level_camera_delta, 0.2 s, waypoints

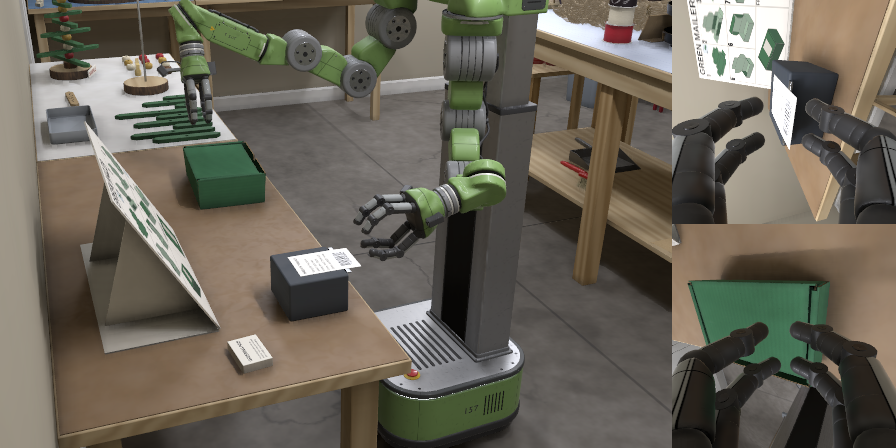R -332 586 1866, 14 90 -41, -27 44 86, 18, tips 19 -21 147, 18 13 147, -18 13 147, -18 -11 147. L 64 634 1300, -89 28 -35, 24 96 16, 36, tips 18 26 147, 18 -26 147, -18 -26 147, -18 26 147. Base. Camera 1574, 0 42 91, 100 -1 0

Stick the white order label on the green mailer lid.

R500499500500500501490t500505500i500494500m500495500r500506500 L524517484494502499502t500500500i500499500m500499500r500501500 B500500500
